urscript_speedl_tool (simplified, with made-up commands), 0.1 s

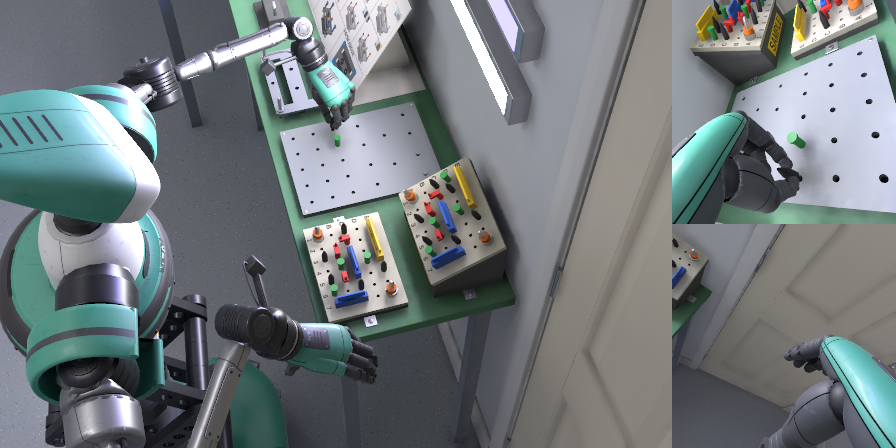R -69 1312 603, 0 100 0, 99 0 14, 96, tips 15 -12 123, 21 106 124, 4 106 125, -13 107 122, -28 104 102. L -81 1623 1324, 2 100 -3, -67 4 74, 0, tips 15 -36 124, 16 -59 125, 7 -44 71, -10 -40 63, -21 -40 57. Base. Camera 1652, -4 84 55, 100 4 0

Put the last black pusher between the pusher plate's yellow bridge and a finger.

right: speedl(in_tool([0.000, 0.000, 0.000, 0.00, 0.00, 0.00]), a=5)
right: rq_move(0)
right: set_thumb([0.000, 0.000, 0.000])
right: set_index([0.000, 0.000, 0.000])
right: set_middle([0.000, 0.000, 0.000])
right: set_ring([0.000, 0.000, 0.000])
right: set_little([0.000, 0.000, 0.000])
left: speedl(in_tool([0.013, -0.032, -0.110, 0.00, 0.00, 0.00]), a=5)
left: rq_move(255)
left: set_thumb([0.000, 0.000, 0.000])
left: set_index([0.001, 0.010, -0.001])
left: set_middle([0.000, 0.000, 0.000])
left: set_ring([0.000, 0.000, 0.000])
left: set_little([-0.002, -0.001, -0.015])
set_base([0.000, 0.000, 0.00])
